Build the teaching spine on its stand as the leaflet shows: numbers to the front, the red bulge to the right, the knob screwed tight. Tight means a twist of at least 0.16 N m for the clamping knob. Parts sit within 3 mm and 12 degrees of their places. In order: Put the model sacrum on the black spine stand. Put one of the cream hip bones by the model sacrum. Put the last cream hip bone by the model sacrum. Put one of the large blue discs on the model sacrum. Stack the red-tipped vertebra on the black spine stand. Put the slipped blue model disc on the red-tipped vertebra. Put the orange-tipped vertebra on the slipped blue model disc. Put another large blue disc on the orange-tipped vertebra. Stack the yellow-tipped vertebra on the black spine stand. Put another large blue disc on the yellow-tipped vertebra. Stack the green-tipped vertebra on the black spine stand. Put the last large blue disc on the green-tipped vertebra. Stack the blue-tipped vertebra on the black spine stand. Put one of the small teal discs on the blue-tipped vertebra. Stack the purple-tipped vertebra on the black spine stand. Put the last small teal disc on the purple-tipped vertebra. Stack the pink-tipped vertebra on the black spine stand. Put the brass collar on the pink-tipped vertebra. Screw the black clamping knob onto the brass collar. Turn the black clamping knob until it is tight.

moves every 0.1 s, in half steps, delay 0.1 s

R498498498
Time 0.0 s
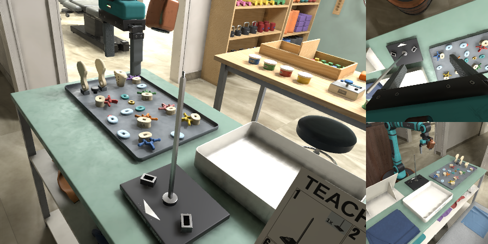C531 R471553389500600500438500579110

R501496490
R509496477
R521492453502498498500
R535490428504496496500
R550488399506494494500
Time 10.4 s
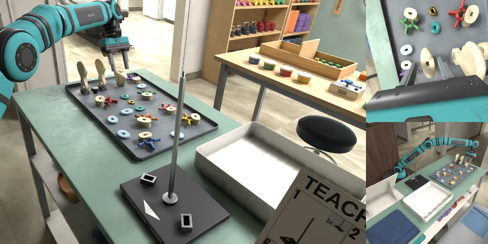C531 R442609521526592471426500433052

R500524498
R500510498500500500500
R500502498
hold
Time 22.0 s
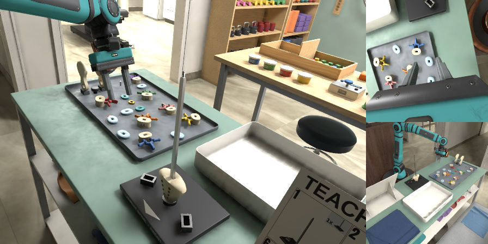C531 R461590427527592473423504436045

R433490641
R435490643500498504500
R435490643
R435490643502498504495
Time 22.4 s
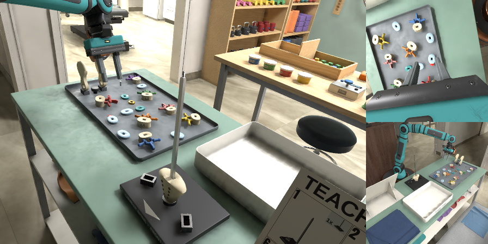C531 R450589452526593473424503435040

R435488643
R435486641500498504500
R435488641500496504500
R435492639500496504495
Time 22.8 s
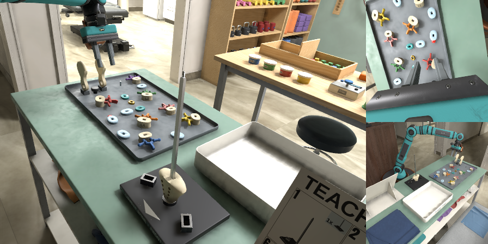C531 R439587477525593474424502435035

R437496636
R442504624500498502500
R451514603500498502500
R465518574
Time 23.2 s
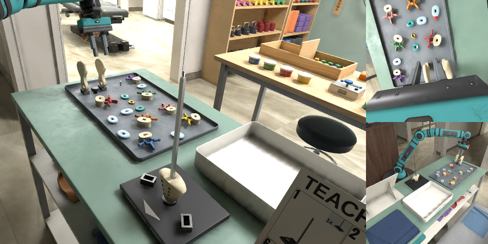C531 R428587500524594474425500433030

R477518546502498502500
R487512523
hold
R500500500500500500500
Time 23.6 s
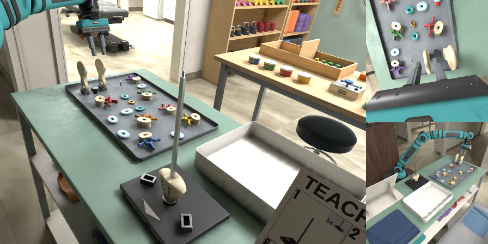C531 R424590508523594475426500433030

R500498498
hold
hold
hold
hold
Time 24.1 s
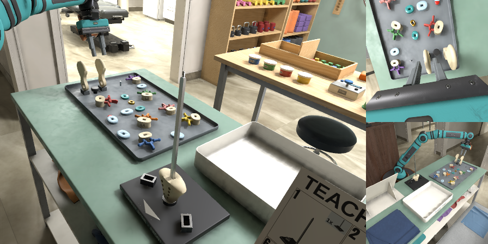C531 R424590508523594475426500433030

R502496496
hold
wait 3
R502504498
R502514498500502500500
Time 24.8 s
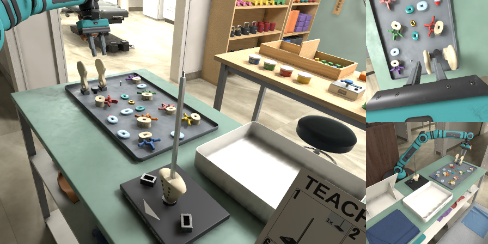C531 R424590508523594475426500433030

R504528498
R504538500500504500500
R502544500
R502542498
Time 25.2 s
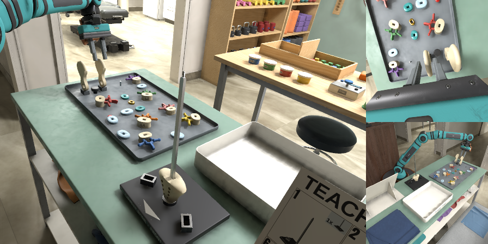C531 R425596508523594474425500434030

R500534496
R500522496
R500510498
hold
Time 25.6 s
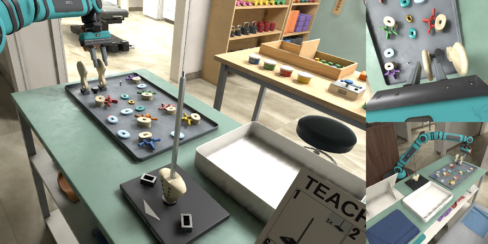C531 R425602508523594474425500434030

hold
R500496498500500500470
hold
hold
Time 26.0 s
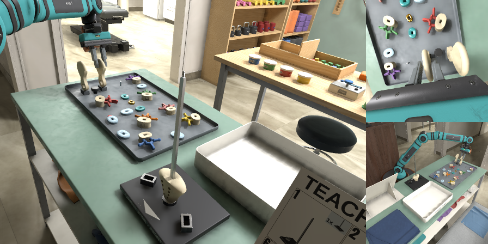C531 R425602509523594474425500434014

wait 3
R500490496
R500480496
R500462496
R501448492
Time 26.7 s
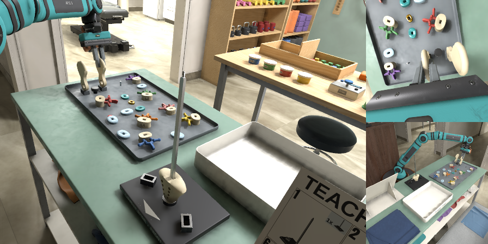C531 R425601508523594474425500434012

R510436475502498500500
R521432453500494500500
R535438422500490500500
R547452397500488500500
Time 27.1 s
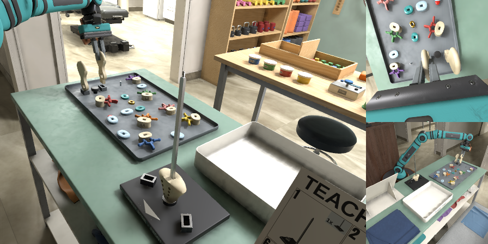C531 R426592505523594475426500433012

R558468374500486500500
R565482361500484500500
R567490357500482500500
R567496355500482500500
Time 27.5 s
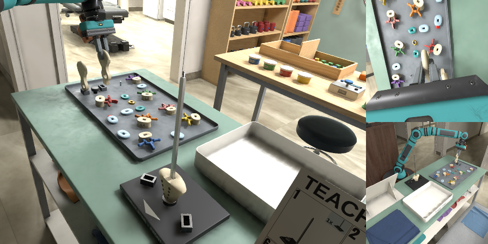C531 R436586486525594476431500427012

R567496355500484500500
R567496355500484500500
R567496355500484500500
R567496355500482500500
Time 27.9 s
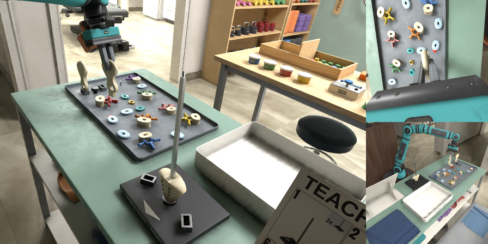C531 R447586461527594479439500421012

R567496355500482500500
R567494355500482500500
R567494355500484500500
R567492355500484500500
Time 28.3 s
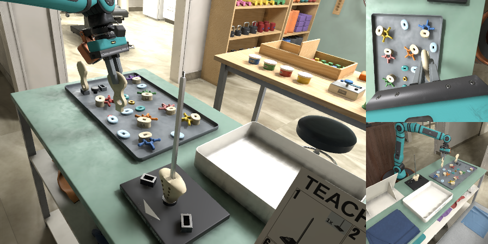C531 R459586437529594483448500414011

R569492355500484500500
R569492355500482498500
R569492355500482498500
R567494357498482498500
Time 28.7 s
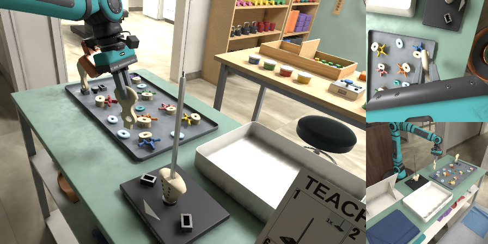C531 R471586412530594486457500410011

R565500359498484500500
R563506366498486500500
R554514382500488500500
R544518405500490498500
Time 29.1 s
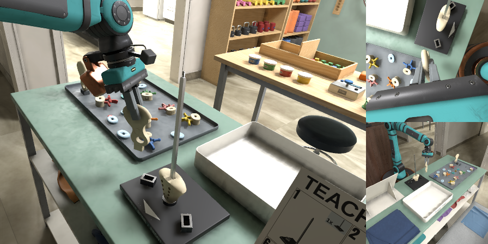C531 R480586391531594488466500406011

R530520436500492498500
R517516461
R509508483
hold
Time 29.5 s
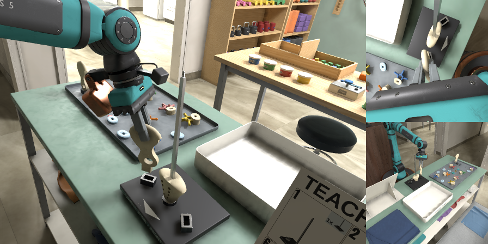C531 R488590375533594491472500404011

hold
R498498498
R498498498
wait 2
R498498500
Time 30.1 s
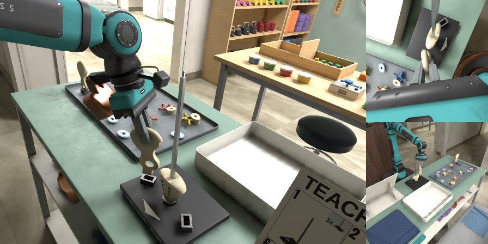C531 R488591374533594491472500404011

R498498502
hold
R498498500
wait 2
R500500500
hold
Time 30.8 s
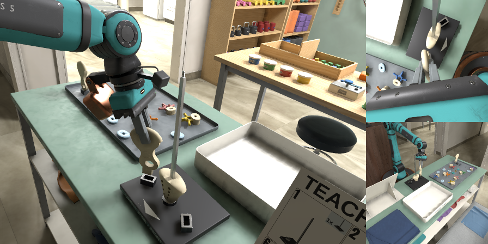C531 R488591375533594491472500404011

R500506500
R500510500
R500518500
R500522500
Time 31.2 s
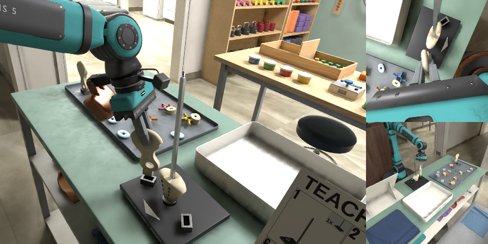C531 R489592375533594491472500404011

R498526498500498500500
R498526498
R498524500
R498518500
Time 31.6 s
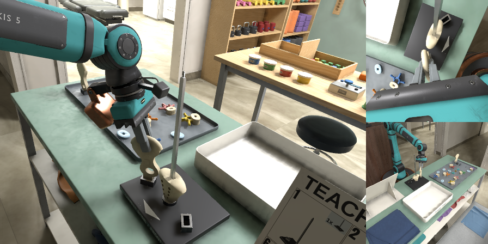C531 R489596375533594490472500404011

hold
hold
hold
R498500498500500500530
hold
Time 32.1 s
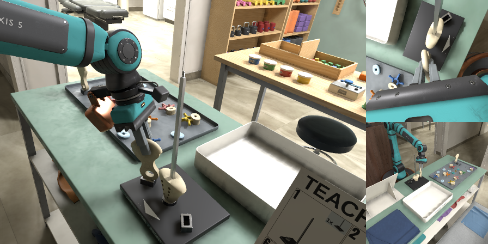C531 R489599375533594490472500404011

hold
R498498500
R498494500
R496488500
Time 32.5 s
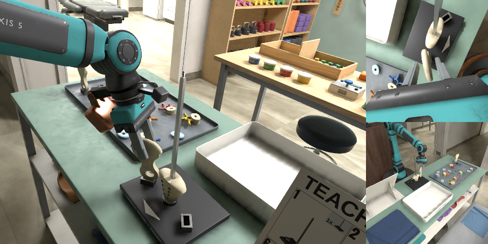C531 R489599375533594490472500404041

R492474501
R488460501
R480446507
R473436516500502502500
